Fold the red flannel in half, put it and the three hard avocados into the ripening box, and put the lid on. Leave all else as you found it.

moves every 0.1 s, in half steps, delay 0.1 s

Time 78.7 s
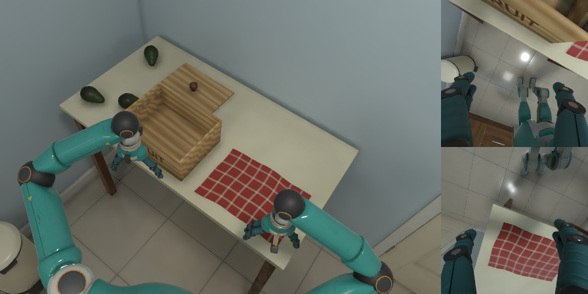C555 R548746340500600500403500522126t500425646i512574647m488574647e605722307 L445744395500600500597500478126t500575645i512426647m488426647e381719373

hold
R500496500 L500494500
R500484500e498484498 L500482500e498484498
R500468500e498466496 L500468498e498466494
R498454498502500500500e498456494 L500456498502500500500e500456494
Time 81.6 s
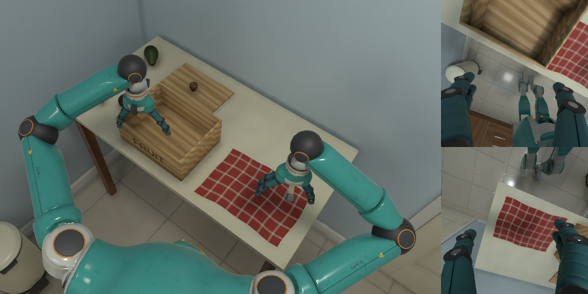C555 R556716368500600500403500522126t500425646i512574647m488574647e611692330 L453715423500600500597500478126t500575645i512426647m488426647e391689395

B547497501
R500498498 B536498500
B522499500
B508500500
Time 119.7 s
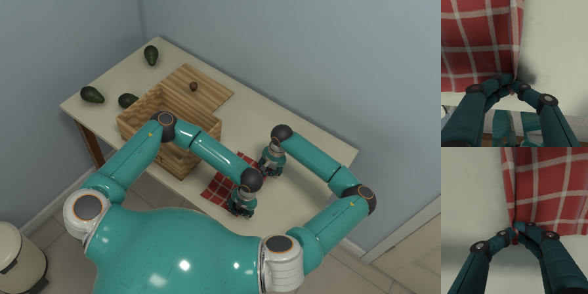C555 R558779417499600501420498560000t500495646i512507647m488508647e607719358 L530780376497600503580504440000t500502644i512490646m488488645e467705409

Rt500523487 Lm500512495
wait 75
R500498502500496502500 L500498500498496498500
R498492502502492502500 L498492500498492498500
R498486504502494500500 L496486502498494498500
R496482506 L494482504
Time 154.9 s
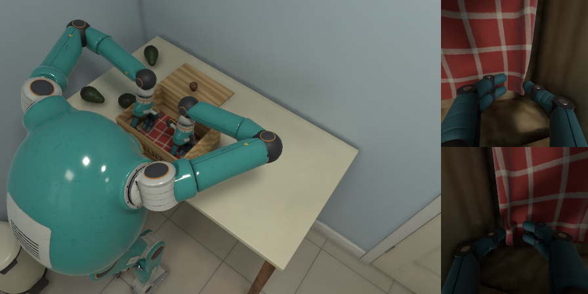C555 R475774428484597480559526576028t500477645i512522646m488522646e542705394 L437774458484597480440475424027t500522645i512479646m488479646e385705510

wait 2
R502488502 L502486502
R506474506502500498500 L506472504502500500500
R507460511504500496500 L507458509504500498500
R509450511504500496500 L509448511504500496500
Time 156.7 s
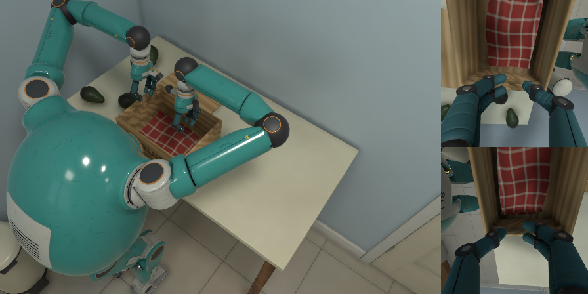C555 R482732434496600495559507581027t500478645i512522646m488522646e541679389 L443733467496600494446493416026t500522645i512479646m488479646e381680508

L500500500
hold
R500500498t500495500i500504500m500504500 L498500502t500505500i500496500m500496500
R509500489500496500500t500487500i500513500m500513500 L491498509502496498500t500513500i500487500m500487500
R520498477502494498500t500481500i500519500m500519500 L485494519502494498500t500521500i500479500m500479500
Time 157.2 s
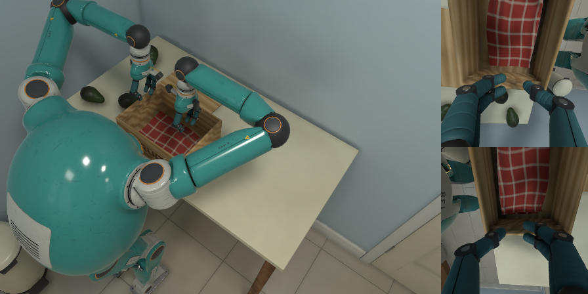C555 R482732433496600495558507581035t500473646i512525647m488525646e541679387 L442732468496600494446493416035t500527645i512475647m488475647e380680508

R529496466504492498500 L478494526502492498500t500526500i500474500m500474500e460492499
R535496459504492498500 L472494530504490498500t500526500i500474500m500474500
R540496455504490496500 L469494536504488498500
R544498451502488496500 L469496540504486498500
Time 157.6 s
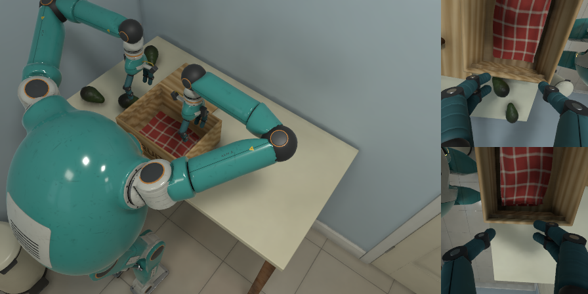C555 R490731424498600498552502585065t500458645i512540646m488540646e545679374 L436731475498600497453496412092t500556646i512446647m488446647e370679508

R548500450502488496500 L467498544504486498500
R550500448504488498500 L464500545504486498500t500501500
R552502448502488498500 L465502543504484498500
R552506448500486498500 L465504543504482500500
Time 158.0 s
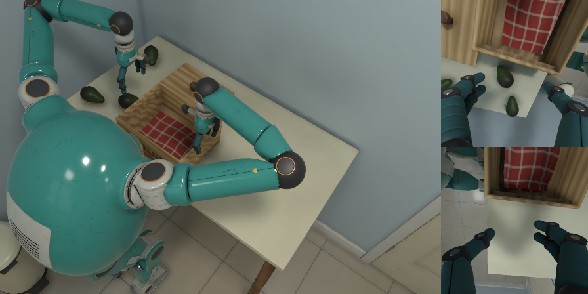C555 R501731413500600501544499590066t500458645i512541646m488541646e547679354 L429731484500600499463500407099t500559646i512443647m488443647e357680506

R552510452498486500500 L467510544502482500500
R550514456498488500500 L469518540500482500500
R545514459500490500500 L473520536500484500500e463500487
R541512463500490500500 L475520532500486500500
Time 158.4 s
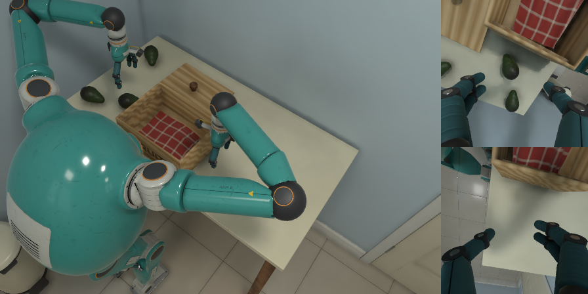C555 R512734403500600500536500593066t500458645i512541646m488541646e543679335 L422734493500600500476500403099t500559646i512443647m488443647e348680503

R533512468500492500500 L480516527500488500500
R524510476500494498500 L486514521500492500500
R513506487 L491510511500496502500
hold
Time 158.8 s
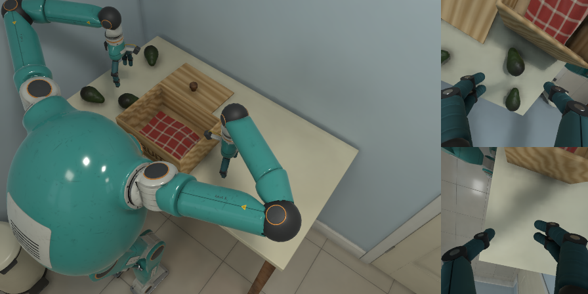C555 R517736398500600501531499595066t500458645i512541646m488541646e539678326 L419737498500600500482500402099t500559646i512443647m488443647e344681502

hold
hold
L498508500500496498500
L496518498500492494500
L492528495501490492500
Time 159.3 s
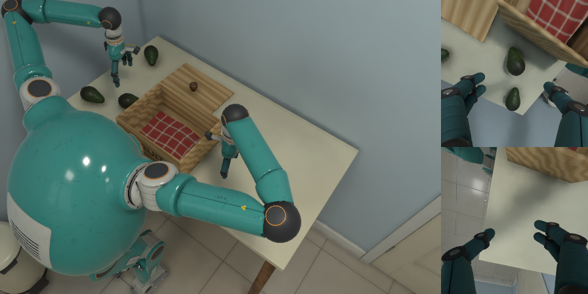C555 R517736398500600500531499595066t500458645i512541646m488541646e539678326 L418738498501600500484500401099t500559646i512443647m488443647e343682501

L490534493501488492500
L490542493499486490500
L490548495499482488500
L492552495499480486500
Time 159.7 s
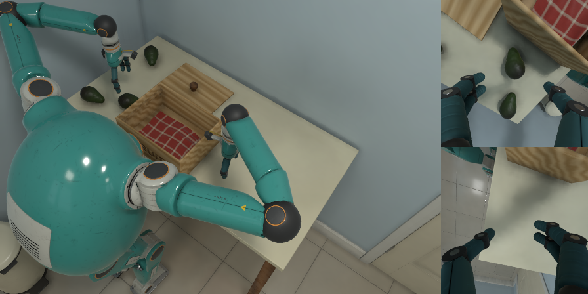C555 R517736398500600501531499595066t500458645i512541646m488541646e539678326 L417747496508600500494501400099t500559646i512443647m488443647e337683499

L492556495499480486500
L494560498501484490500
L498562500501490492500
L502558500500494496500
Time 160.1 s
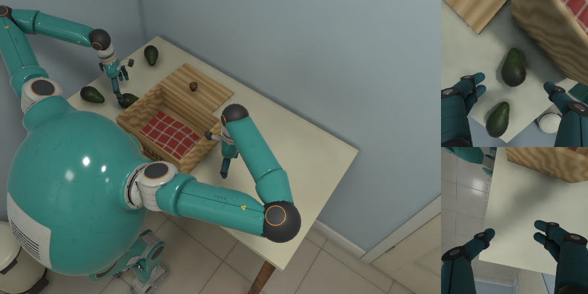C555 R517736398500600501531499595066t500458645i512541646m488541646e539678326 L416760496516599502508501400099t500559646i512443647m488443647e333686497

L506552500
L508546503
L506542502e513512511
L506532500
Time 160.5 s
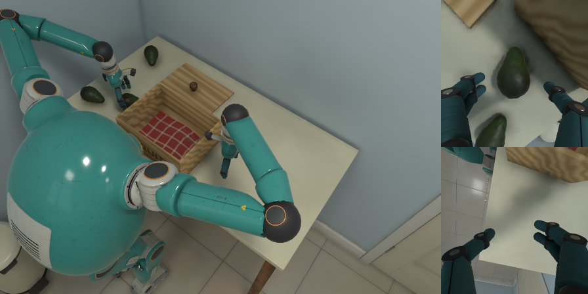C555 R517736398500600500531499595066t500458645i512541646m488541646e539678326 L417771496517599502510500400099t500559646i512443647m488443647e336691500

L506522500
L502514500
hold
hold
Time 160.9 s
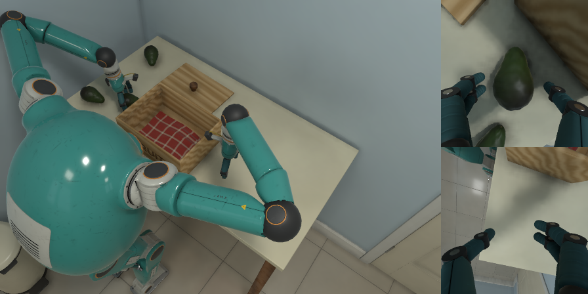C555 R517736398500600500531500595066t500458645i512541646m488541646e539678326 L418775496517598502510500400099t500559646i512443647m488443647e337692501

hold
Lt500491500i500508500m500508500
Lt500487500i500511500m500512500
Li500511500m500512500
Lt500493500i500511500m500512500
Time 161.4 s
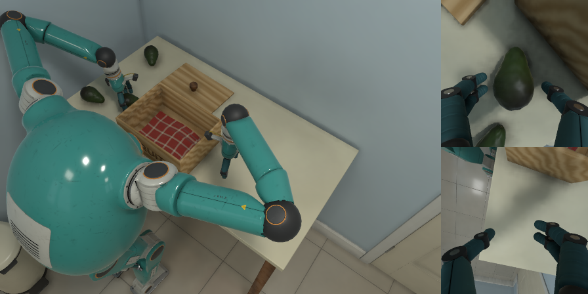C555 R517736398500600500531499595066t500458645i512541646m488541646e539678326 L418775496517598502510501400079t500548646i512452647m488453647e337692501

Li500512500m500512500
Lt500497500i500512500m500512500
Lt500494500i500512500m500512500
Lt500492500i500506500m500498500
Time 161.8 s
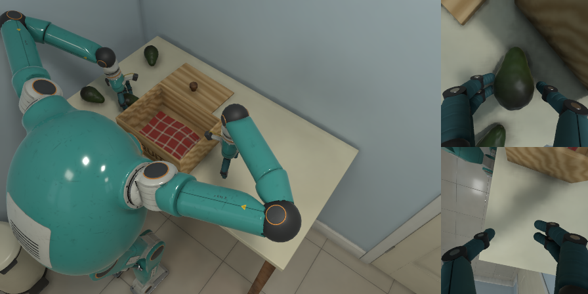C555 R517736398500600500531499595066t500458645i512541646m488541646e539678326 L417775496517598502510501400065t500545646i512463647m488463647e337692501

Lt500489500i500498500m500496500
Lt500496499i500504499m500505499
Lt500492499i500511498m500512499
Lt500488497i500518496m500517497
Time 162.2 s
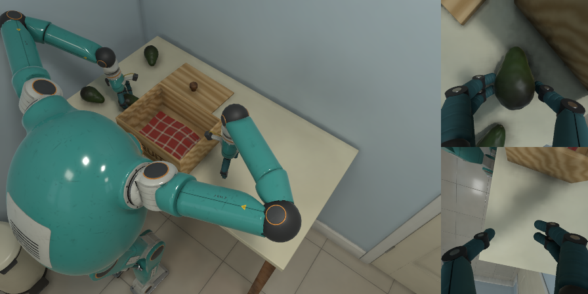C555 R517736398500600500531499595066t500458645i512541646m488541646e539678326 L417775496517598502510501400060t500540646i512463647m488463647e337692501

Lt500486498i500515497m500513498
L500500498t500484497i500515497m500513497
Lm500512498
hold
hold
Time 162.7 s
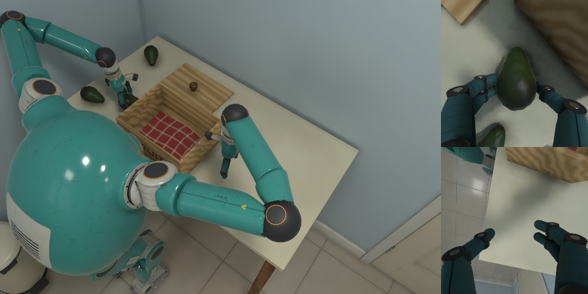C555 R517736398500600500531499595066t500458645i512541646m488541646e539678326 L418775496517598502510501400058t500541645i512466646m488466646e337692501

L500492500500502500500
L498482500
L500472500500504498500
L500468500500506498500
L500462500500506500500
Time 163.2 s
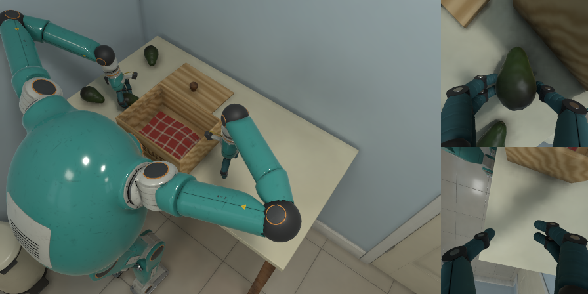C555 R517736398500600500531499595066t500458645i512541646m488541646e539678326 L417771496518598502507501400057t500541645i512467646m488466647e336690500

L500458498500506500500
L500454498500506500500
L500450498500508500500
L502446494500512500500
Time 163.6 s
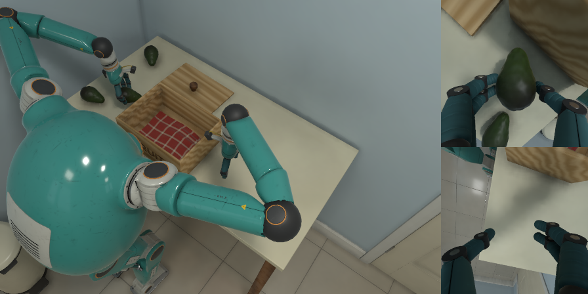C555 R517736398500600500531499595066t500458645i512541646m488541646e539678326 L417761496518598501502501400057t500541645i512467646m488466647e334686498

L505442492500516500500
L507434488500520502500
L511430487500520502500
L517432483498520500500
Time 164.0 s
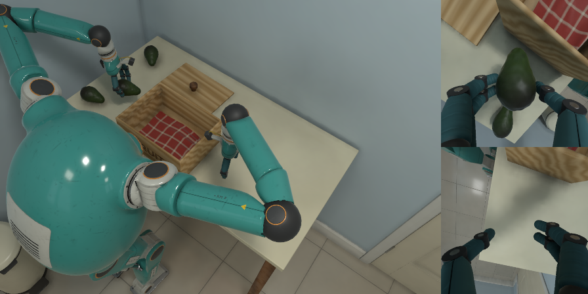C555 R517736398500600500531499595066t500458645i512541646m488541646e539678326 L418748493517598499489501401057t500541645i512467646m488466647e334682497

L522440480498520500500
L526456474500520500500e531488512
L533470468500520500500
L543478459500520500500
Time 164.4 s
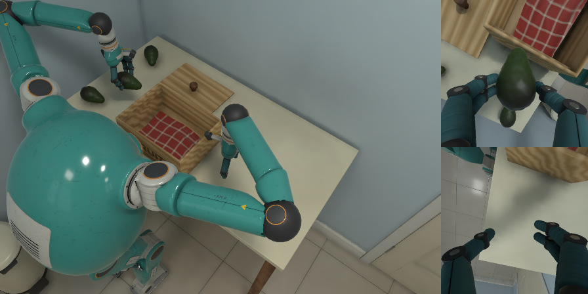C555 R517736398500600500531500595066t500458645i512541646m488541646e539678326 L424737488517598496474500403057t500541645i512467646m488466647e341680500

L556480450500520500500
L563486443500520500500
L563490441500520500500e591496523
L561494440500518500500
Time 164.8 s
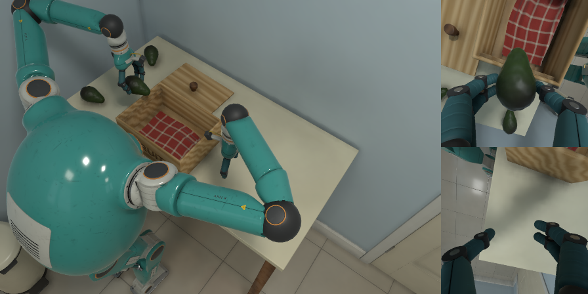C555 R517736398500600500531500595066t500458645i512541646m488541646e539678326 L436733477516599494459501409057t500541645i512467646m488466647e359680506

L559500442498516500500
R500502500 L558508444498514500500
L556512446500512498500e584500500
L554518446500510498500
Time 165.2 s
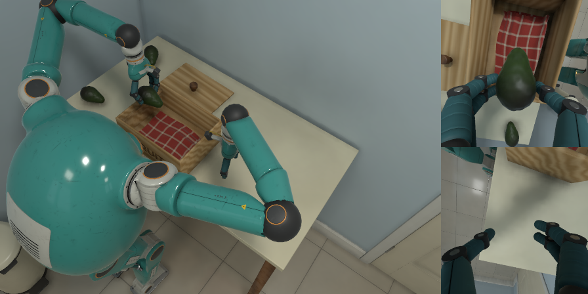C555 R517736398500600500531500595066t500458645i512541646m488541646e539678326 L449734464515599491449500414057t500541645i512467646m488466647e379680508

L552520446500510498500
L548522450500512500500
L546526455500510500500
L541530461500508498500e559510486
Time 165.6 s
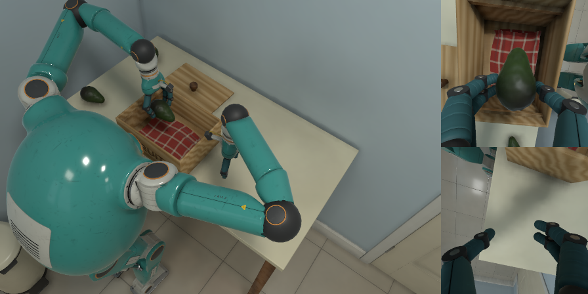C555 R517736398500600500531499595066t500458645i512541646m488541646e539678326 L460739453514599491442500419057t500541645i512467646m488466647e397683506

L535534465
L531544468
L528550472498502500500
L526556478
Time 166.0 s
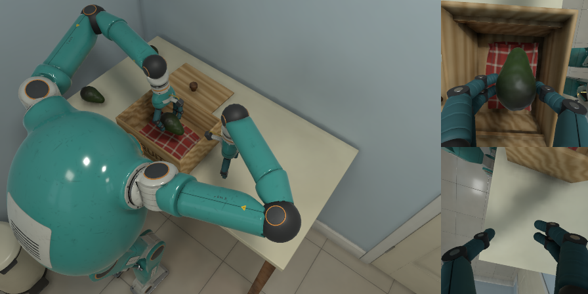C555 R517736398501600501531499595066t500458645i512541646m488541646e539678326 L468748445514599490440501420057t500541645i512467646m488466647e408688503

L523554482
L517550485
L513546491
L509542493500502498500
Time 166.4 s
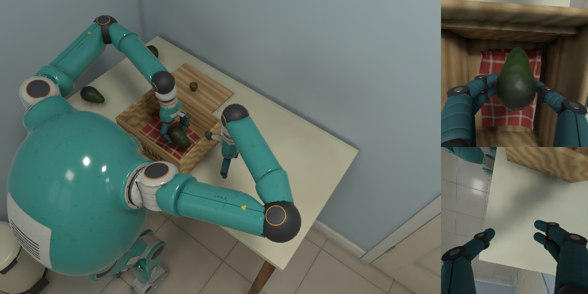C555 R517736398500600500531499595066t500458645i512541646m488541646e539678326 L473759442513599489439500421057t500541645i512467646m488466647e414695501

L506540494
L504536496
L502530498
L500524498
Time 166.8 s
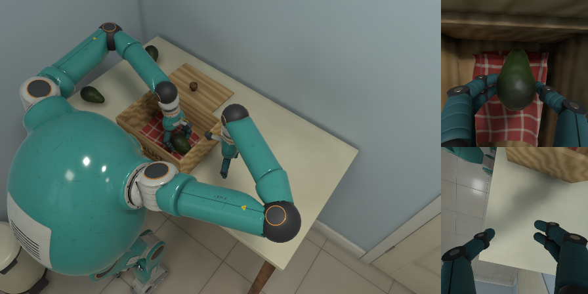C555 R517736398500600500531499595066t500458645i512541646m488541646e539678326 L474768441514598489438500421057t500541645i512467646m488466647e415701501

L500520498e502506496
L500512500
hold
hold
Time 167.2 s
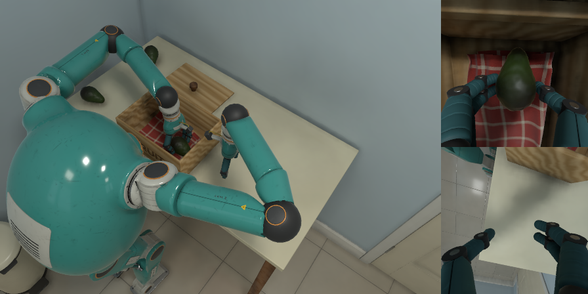C555 R517736398500600500531500595066t500458645i512541646m488541646e539678326 L474772440514598489439500421057t500541645i512467646m488466647e415702500

hold
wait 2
Lt500492499i500506499m500506499
Lt500499500i500501500m500501500
Lt500502500i500498500m500498500
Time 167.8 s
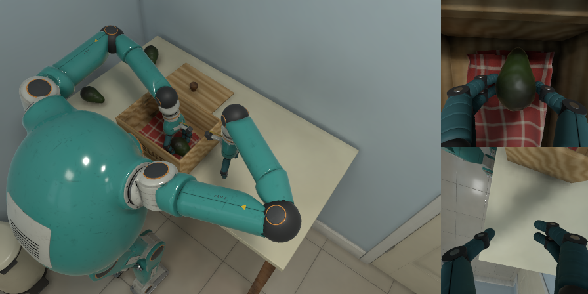C555 R517736398500600500531499595066t500458645i512541646m488541646e539678326 L474772440514598489438500421058t500541645i512467646m488466647e415702500

Lt500503500i500497500m500497500
Lt500503500i500496500m500496500
Lt500507500i500489500m500489500
Lt500509500i500487500m500488500
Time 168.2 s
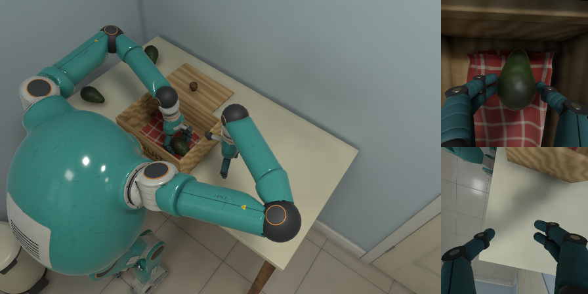C555 R517736398500600500531499595066t500458645i512541646m488541646e539678326 L474772440514598489439500421067t500546645i512462647m488461647e415702500

Lt500506500
Lt500501500
hold
hold
hold
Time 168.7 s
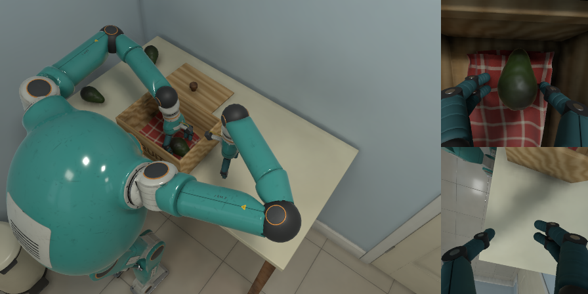C555 R517736398500600500531499595066t500458645i512541646m488541646e539678326 L474772440514598489439500421082t500550645i512452646m488452647e415702500

L498480502
L498458504
L498448506
L496446506
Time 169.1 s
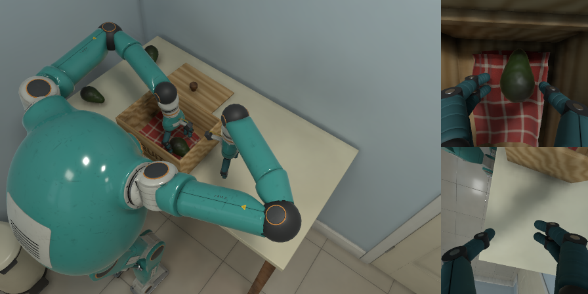C555 R517736398500600500531499595066t500458645i512541646m488541646e539678326 L474764441514598489438501421082t500550645i512451646m488451647e414697501

L493442508500496500500
L491438509500492500500
L489432513500488502500
L489432517500486502500
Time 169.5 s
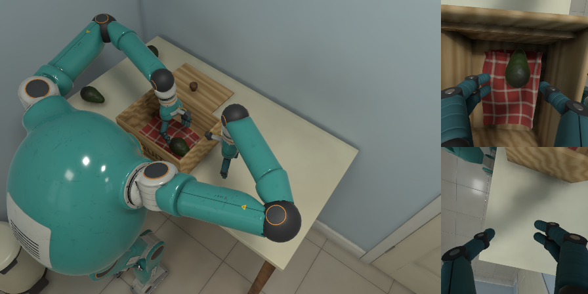C555 R517736398500600500531499595066t500458645i512541646m488541646e539678326 L472751443515598490443500418082t500550645i512451646m488451647e410689502

L487440519500484500500
L484452523500482500500e471464506
L482464529500478500500
L479474533500474500500
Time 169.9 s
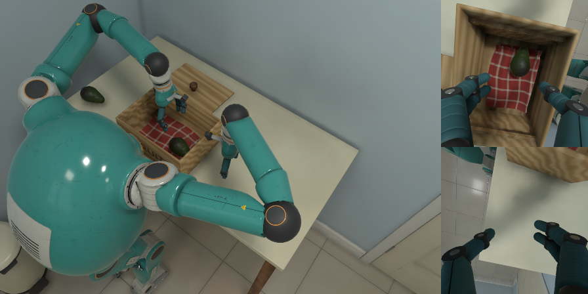C555 R517736398500600500531500595066t500458645i512541646m488541646e539679326 L468740449516598492455500411082t500550645i512451646m488451647e404682503

L479478539500470500500
L479484544500470500500
L478484550500470500500
L476486554500468500500
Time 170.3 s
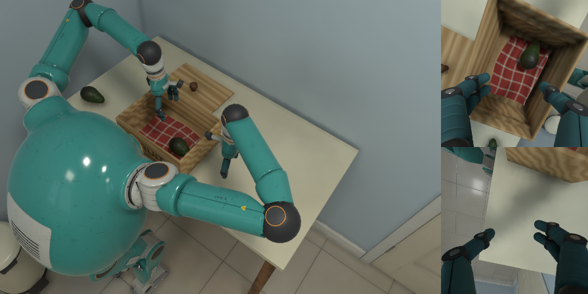C555 R517736398500600501531499595066t500458645i512541646m488541646e539679326 L464735458518598496477501403082t500550645i512451646m488451647e394679506

L474488556500468500500
L473488558500468500500e443490506
L473492562500468500500
L475496564500466498500
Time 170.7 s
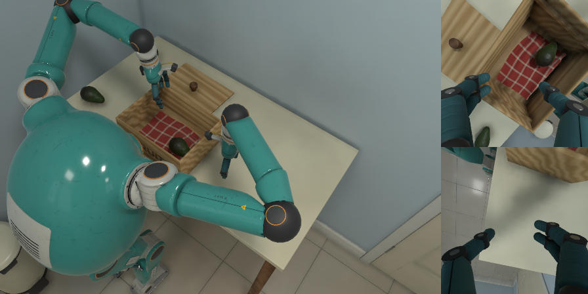C555 R517736398500600500531499595066t500458645i512541646m488541646e539677326 L457733473519598501505500400082t500550645i512451646m488451647e381677507

L473502562500466500500
L473496560502466498500
L475498560502466498500
L479500563500468498500
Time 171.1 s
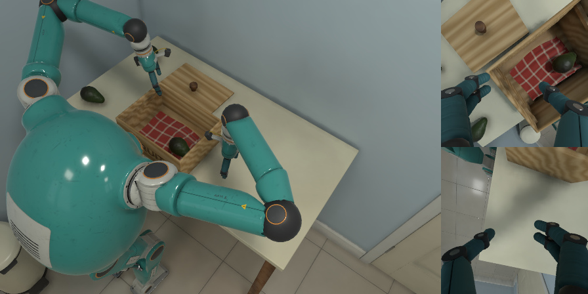C555 R517736398500600500531499595066t500458645i512541646m488541646e539677326 L452732485519598506528500404082t500550645i512451646m488451647e370678507

L483502563500468498500
L483504563502466500500
L481506563502466500500e474496498
L481508565502466498500
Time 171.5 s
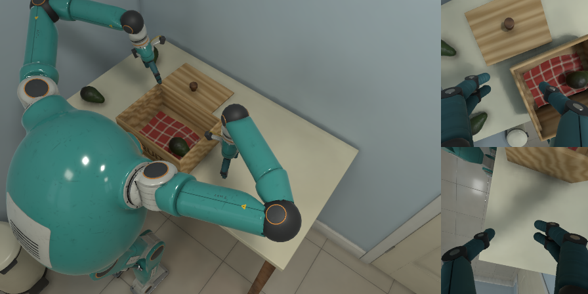C555 R517736398500600500531499595066t500458645i512541646m488541646e539678326 L448733499518598511551500414082t500550645i512451646m488451647e364679507

L481508565502466498500
L483506565502468498500
L485508565502468498500
L487508565502468498500
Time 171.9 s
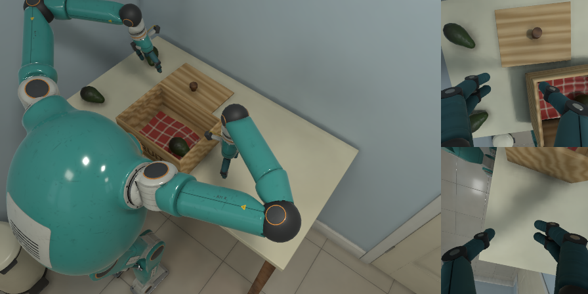C555 R517736398500600501531499595066t500458645i512541646m488541646e539678326 L444735514516597516571500430082t500550645i512451646m488451647e360680507

L485508563502468498500
L485510563502468498500
L485510563502468498500
L487512561502470498500
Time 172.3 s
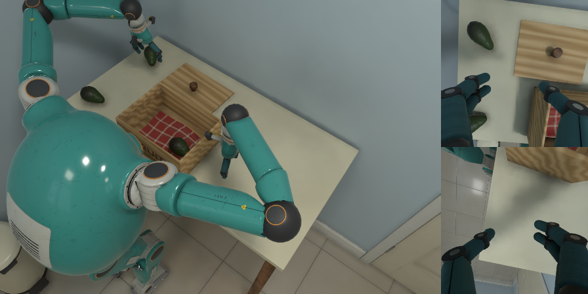C555 R517736398500600500531499595066t500458645i512541646m488541646e539678326 L441737528513597521586500449082t500550645i512451646m488451647e359682507

L488514557502470500500
L490516555502470500500
L492520556502472500500e514504503
L494524554502472500500
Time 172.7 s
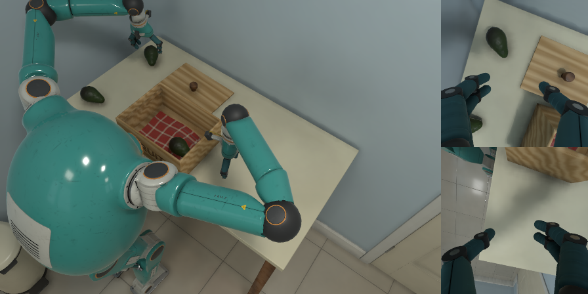C555 R517736398501600501531499595066t500458645i512541646m488541646e539678326 L438741542507597524596500472082t500550645i512451646m488451647e361683508

L494526554502472500500
L494530552502474500500
L494526550504476498500
L492528548504476498500
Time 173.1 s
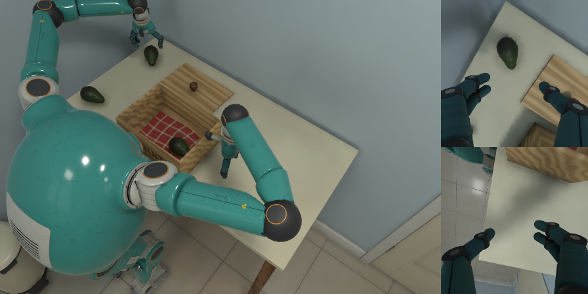C555 R517736398500600500531499595066t500458645i512541646m488541646e539677326 L437747552503596526599500489082t500550645i512451646m488451647e366686509

L493528546502476500500
L497526542502478500500
L497526540502480500500
L495522536502482500500
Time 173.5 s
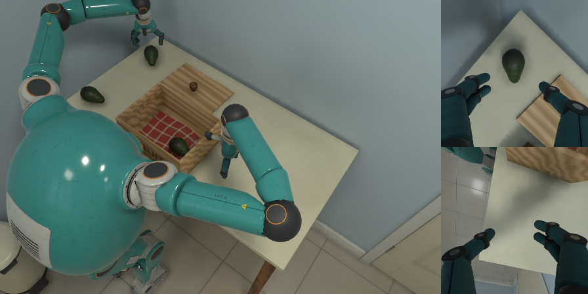C555 R517736398500600500531499595066t500458645i512541646m488541646e539677326 L435753562498596527600500506082t500550645i512451646m488451647e371690510

L496512522502488500500
hold
L500500500
hold
L500502500t500503500i500497500m500497500
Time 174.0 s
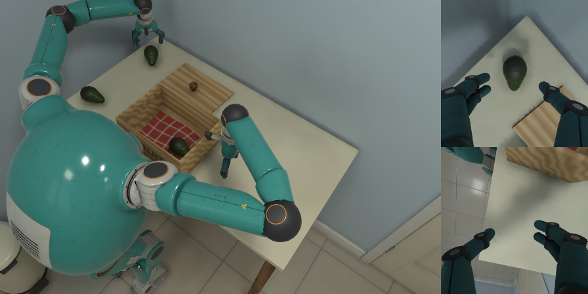C555 R517736398500600500531499595066t500458645i512541646m488541646e539677326 L435754565497596528599500512082t500550645i512451646m488451647e373691510

L500506502t500505500i500494500m500494500
L500514504
L499522508
L499530512
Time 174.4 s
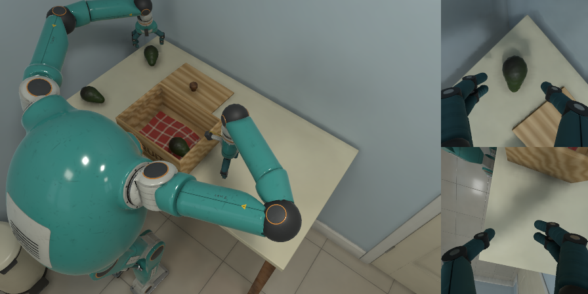C555 R517736398500600500531499595066t500458645i512541646m488541646e539677326 L435757566497596528599500512091t500555645i512446647m488446647e373693510

L499538516
L499544516498498498500
L499544516
L501542514
